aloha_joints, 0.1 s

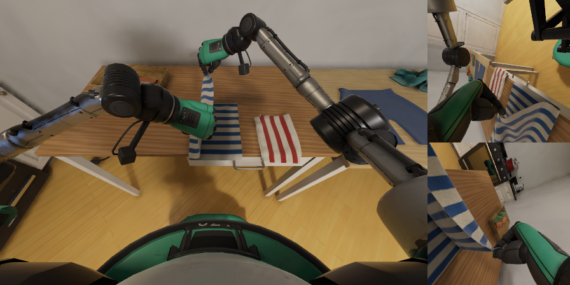R joints 69 15 -49 65 77 -61 -70, 649 25 998, 47 14 -87, -8 99 12, 0, tips 13 40 126, 16 53 126, 6 45 63, -10 43 56, -22 42 51. L joints 56 53 -56 139 69 -65 -43, 361 29 995, 55 -8 -83, 30 95 10, 0, tips 7 -51 122, 20 -35 119, 6 -47 62, -10 -43 56, -22 -42 51. Torso joints 277. Base. Head 0 52. Camera 113 0 1318, 54 0 -84, 0 -100 0
[0.972, 0.923, -0.970, 2.427, 1.199, -1.133, -0.746, 0.00, 0.007, -0.051, 0.122, 0.020, -0.035, 0.119, 0.006, -0.047, 0.062, -0.010, -0.043, 0.056, -0.022, -0.042, 0.051, 1.206, 0.254, -0.852, 1.138, 1.352, -1.071, -1.230, 0.00, 0.013, 0.040, 0.126, 0.016, 0.053, 0.126, 0.006, 0.045, 0.063, -0.010, 0.043, 0.056, -0.022, 0.042, 0.051, 0.277, 0.000, 0.000, 0.000, -0.001, 0.906]

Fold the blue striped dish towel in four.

[0.978, 1.018, -0.888, 2.404, 1.431, -1.125, -0.892, 0.00, 0.017, -0.063, 0.118, 0.021, -0.032, 0.117, 0.006, -0.045, 0.063, -0.010, -0.043, 0.056, -0.022, -0.042, 0.051, 1.268, 0.189, -0.890, 1.100, 1.294, -1.092, -1.145, 0.00, 0.017, 0.063, 0.117, 0.021, 0.031, 0.116, 0.006, 0.045, 0.062, -0.010, 0.042, 0.056, -0.021, 0.041, 0.051, 0.277, 0.000, 0.000, 0.000, 0.000, 0.905]
